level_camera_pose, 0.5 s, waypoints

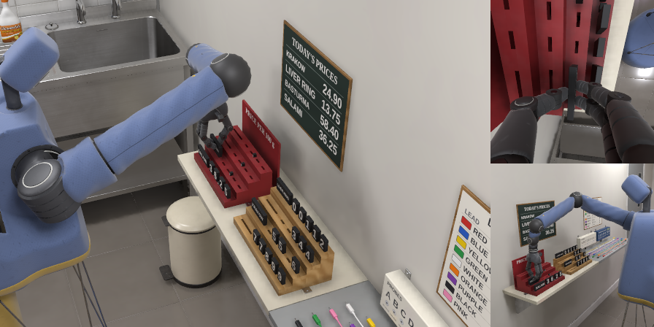R -99 1347 2047, 7 100 3, -93 7 -37, 7, tips 0 -16 176, 15 14 178, -15 14 177. Base. Camera 1449, 0 58 82, 100 -1 0
R475837762507600503407507463007t500500500i500500500m500500500 B500500500

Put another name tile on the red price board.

R474839761537591516415541466000t500505498i500494498m500493497
